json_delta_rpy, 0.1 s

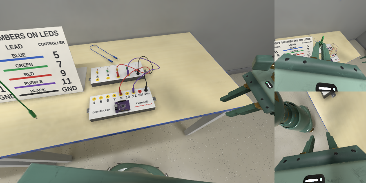R 367 -262 183, 0 35 -94, 100 0 0, 40. L 343 352 521, 89 -19 -42, -21 -98 0, 9. Base. Head 5 56. Camera 193 5 486, 56 5 -83, 9 -100 0

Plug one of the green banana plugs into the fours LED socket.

{"left": {"grip": 0.00}, "base": {"forward": -0.8, "left": -13.0, "turn_left": 2.3}}
